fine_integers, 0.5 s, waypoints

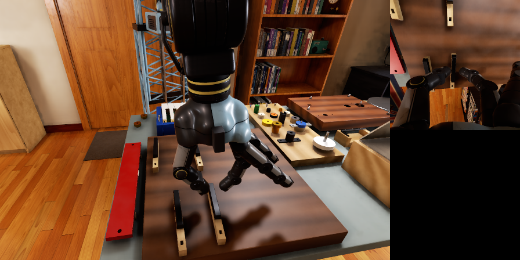R 895 -232 56, 3 10 -100, 31 94 10, 18, tips 0 -21 176, 30 125 157, 0 20 178, -30 123 159. Camera 1136 -387 337, -78 37 -51, 42 91 1
89497,-23249,5583,4991,30875,1545,1781,0,-2149,17555,3034,12452,15695,0,1962,17801,-3034,12293,15864

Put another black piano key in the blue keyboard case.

89563,-23380,3622,4989,30866,1540,1763,0,-2122,17575,3034,12536,15631,0,1975,17796,-3034,12537,15625
